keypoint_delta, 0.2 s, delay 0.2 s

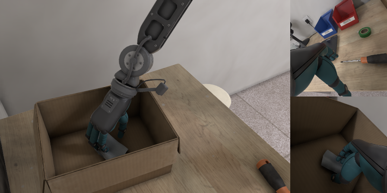R -59 524 386, 1 100 2, -67 2 -74, 40, tips 15 19 124, 21 74 125, 4 75 125, -12 75 122. L 439 455 238, 0 100 0, 62 0 78, 96, tips 15 12 123, 21 -106 124, 4 -106 125, -13 -107 122. Base. Camera 554, 4 68 73, 100 -5 0

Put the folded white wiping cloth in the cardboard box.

R500464500497501497503500504t500499500m500500500r500500500 B500500500
